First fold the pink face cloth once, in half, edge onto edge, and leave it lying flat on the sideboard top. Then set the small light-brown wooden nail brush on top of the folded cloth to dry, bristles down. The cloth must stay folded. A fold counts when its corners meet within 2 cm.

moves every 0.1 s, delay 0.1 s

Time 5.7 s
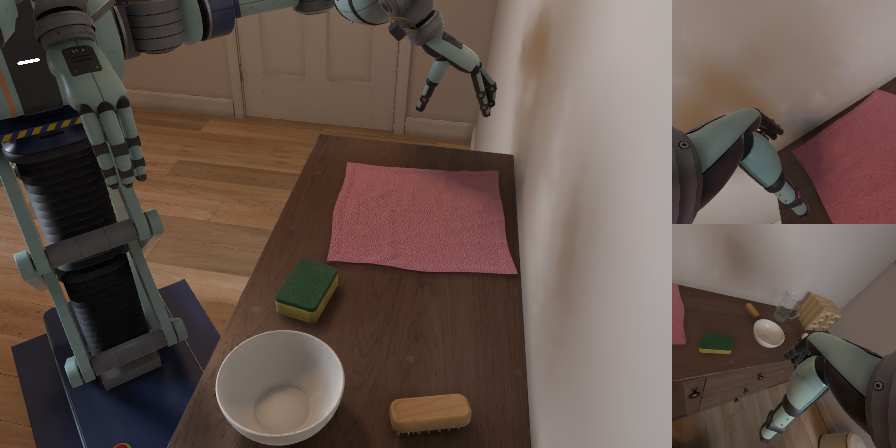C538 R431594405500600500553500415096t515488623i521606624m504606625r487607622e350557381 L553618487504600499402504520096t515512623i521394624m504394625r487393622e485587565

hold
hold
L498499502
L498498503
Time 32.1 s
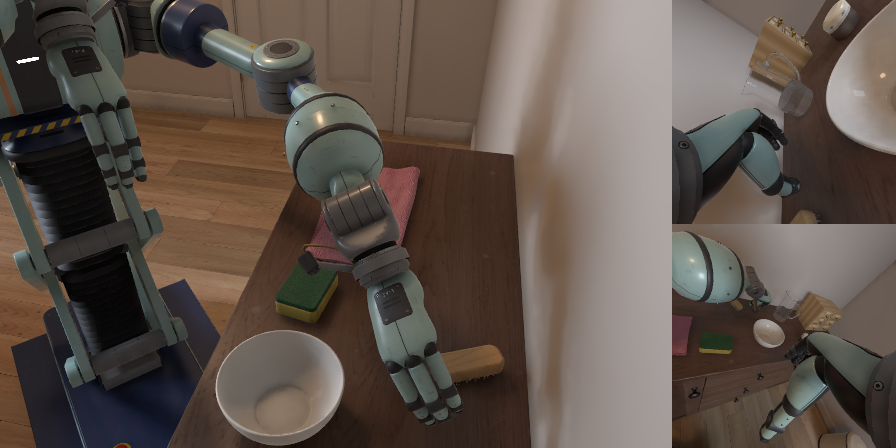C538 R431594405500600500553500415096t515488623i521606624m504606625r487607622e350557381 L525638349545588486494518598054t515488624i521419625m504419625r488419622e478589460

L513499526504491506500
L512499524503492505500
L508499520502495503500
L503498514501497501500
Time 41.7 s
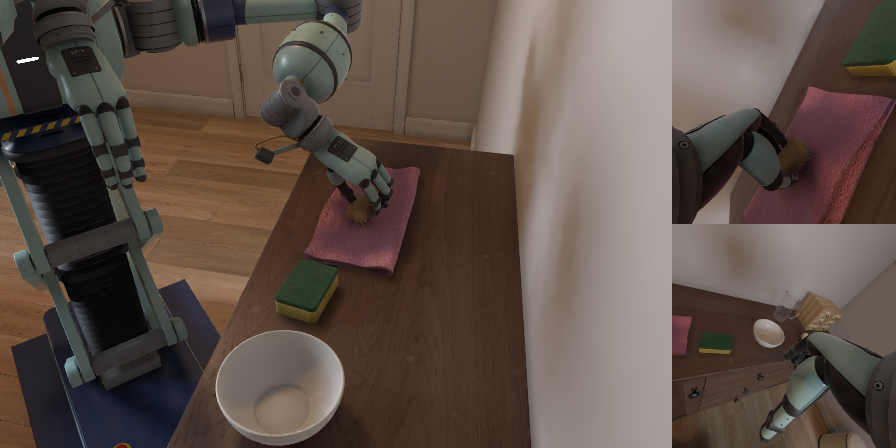C538 R431594404500600500553500415096t515488623i521606624m504606625r487607622e350557381 L512645450530593523421511560032t516477624i521431625m504431625r488436622e498586535

hold
Lt501500500i500499500m500499500r500498500
Lt500501500i500499500m500499500r500498500
Lt500505500i500495500m500495500r500493500
Lt499507500i500491500m500491500r500488500
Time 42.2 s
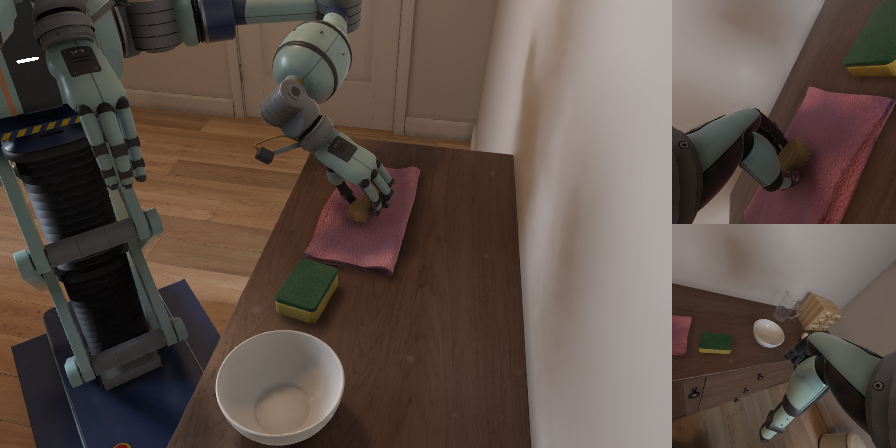C538 R431594404500600500553500415096t515488623i521606624m504606625r487607622e350557381 L512645450530593523421511560036t516479625i521429626m504429626r488435622e498586535

Lt499509500i500490500m500490500r500482500
Lt500510500i500490500m500490500r500486500
Lt500507500r500491500
hold
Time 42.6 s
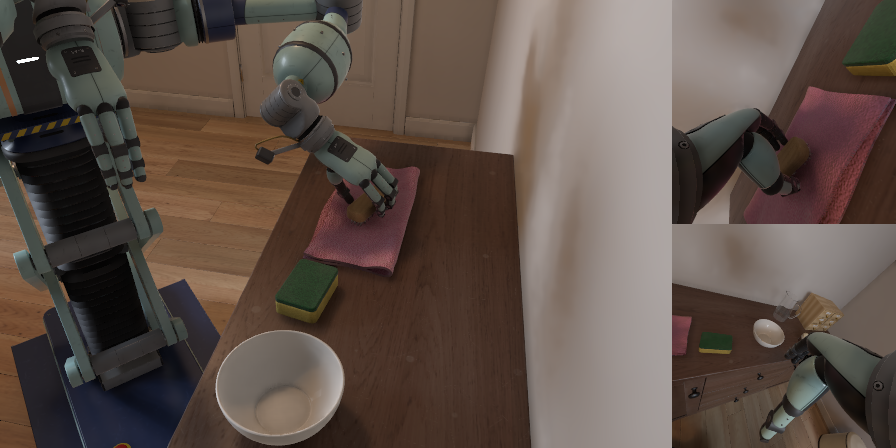C538 R431594404500600500553500415096t515488623i521606624m504606625r487607622e350557381 L512645450530593523421511560057t515489625i521418626m504417626r488417622e498586535

hold
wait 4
L499498501
L499495501
L499492501
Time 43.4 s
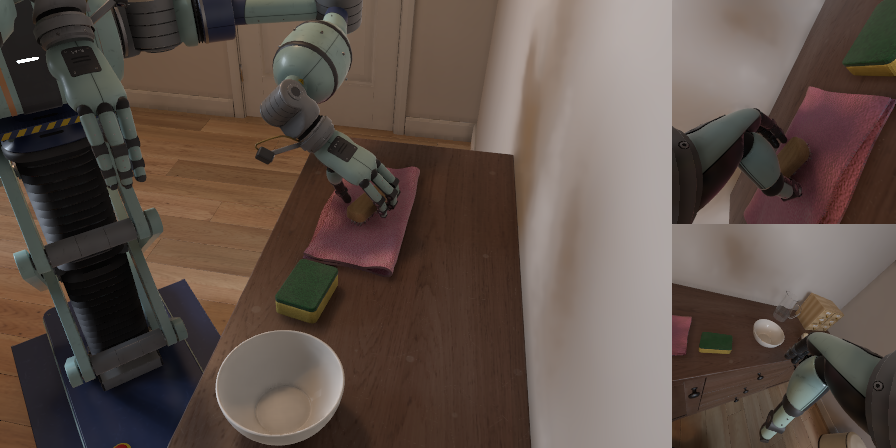C538 R431594404500600500553500415096t515488623i521606624m504606625r487607622e350557381 L512645450530593523421511560064t515493625i521414626m504414626r488413622e498586535

L500485501
L499475501
L496465502
L493456503
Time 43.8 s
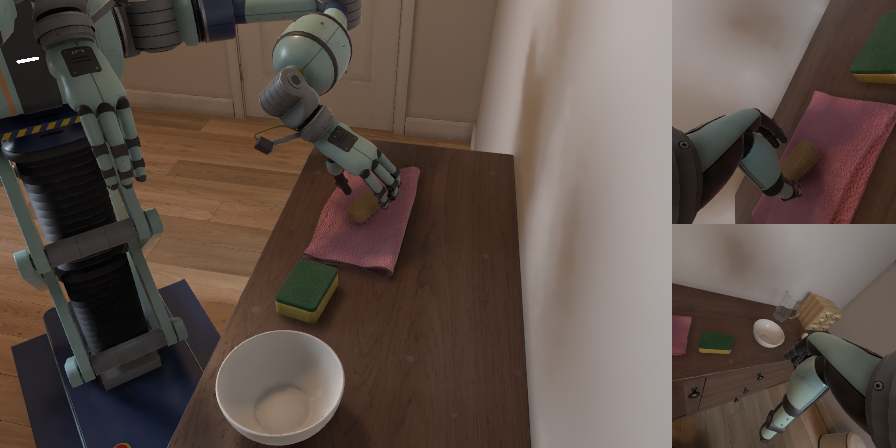C538 R431594404500600500553500415096t515488623i521606624m504606625r487607622e350557381 L512639450530593523421511560064t515493625i521414626m504414626r488413622e498584535

L487452505
L480451506e501483490
L475454507
L472459508
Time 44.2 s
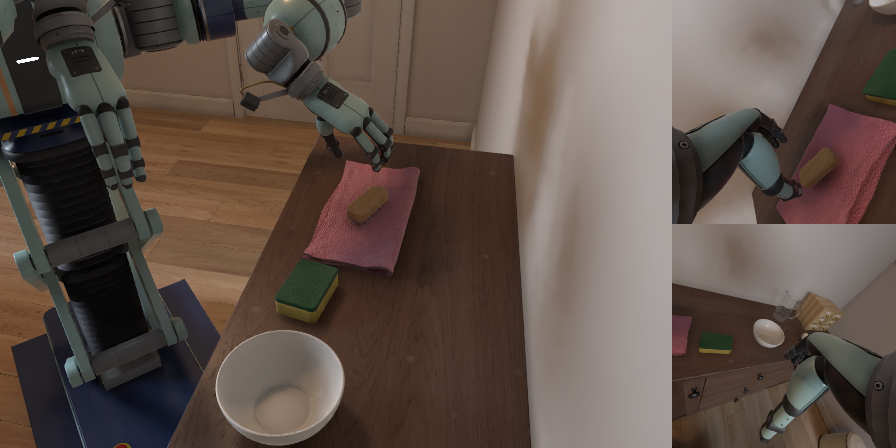C538 R431594404500600500553500415096t515488623i521606624m504606625r487607622e350557381 L507620451530593522421512560064t515493625i521414626m504414626r488413622e498579536

L473467508
L478474507
L485482505
hold
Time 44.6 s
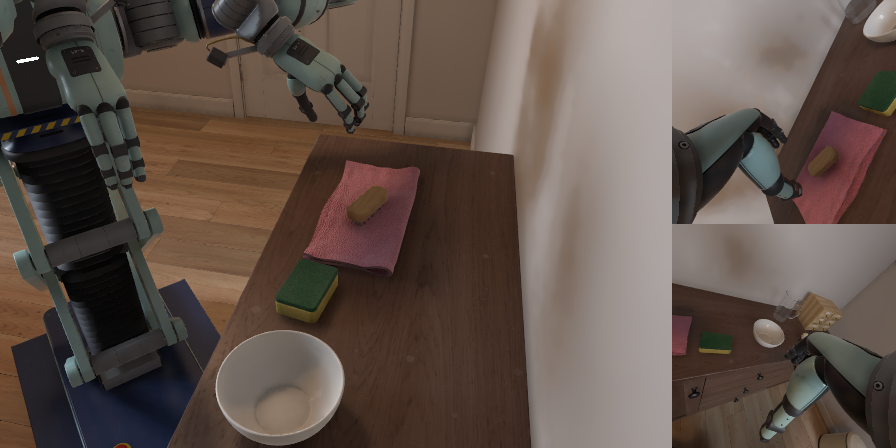C538 R431594404500600500553500415096t515488623i521606624m504606625r487607622e350557381 L496606454531593522421512560064t515493625i521414626m504414626r488413622e498574534

hold
hold
hold
L499499501
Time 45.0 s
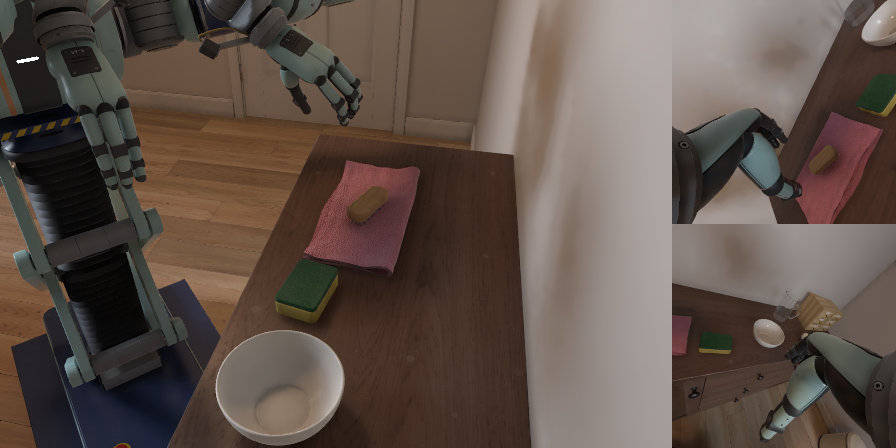C538 R431594404500600500553500415096t515488623i521606624m504606625r487607622e350557381 L495604454531593523421512560064t515493625i521414626m504414626r488413622e498573533

hold
hold
hold
hold
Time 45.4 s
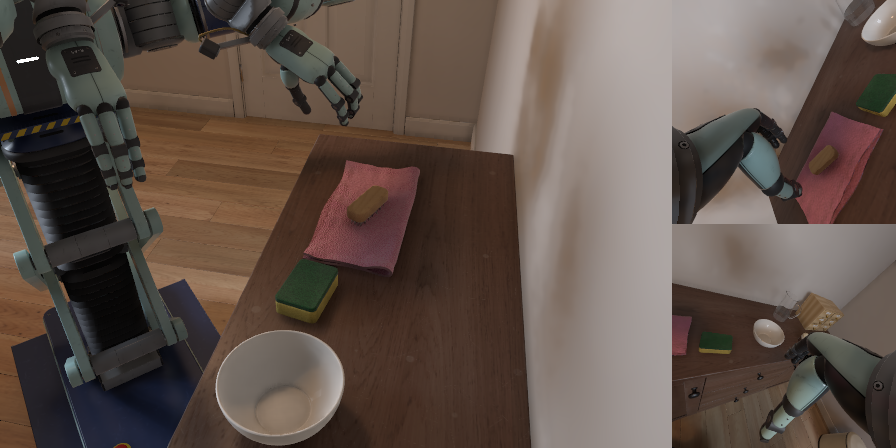C538 R431594404500600500553500415096t515488623i521606624m504606625r487607622e350557381 L495604454530592523421511560064t515493625i521414626m504414626r488413622e498573533

hold
hold
hold
hold
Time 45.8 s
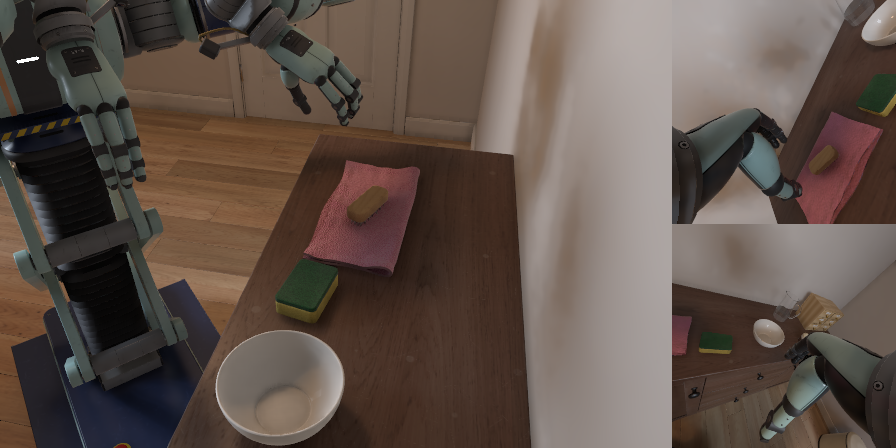C538 R431594404500600500553500415096t515488623i521606624m504606625r487607622e350557381 L495604454530592523421511560064t515493625i521414626m504414626r488413622e498573533

done
